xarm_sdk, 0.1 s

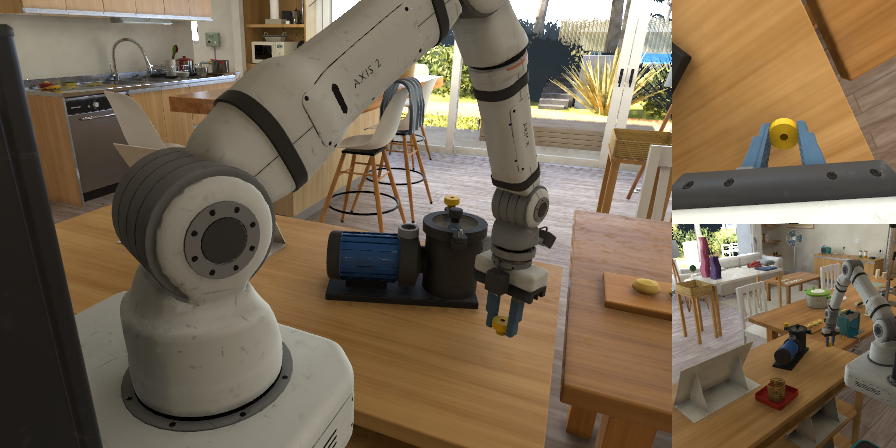R 545 -219 58, 0 0 -100, -42 -91 0, 30. Base. Camera -240 -296 528, 83 43 -36, 46 -89 1
arm.set_servo_cartesian([544.6, -219.1, 58.2, 180.0, 0.1, -24.6])
arm.set_gripper_position(228)
base.move(0.0, 0.0, 0.0)

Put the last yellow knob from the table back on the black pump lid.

arm.set_servo_cartesian([544.4, -218.8, 64.4, 180.0, 0.1, -20.6])
arm.set_gripper_position(0)
base.move(0.2, 0.0, 0.0)
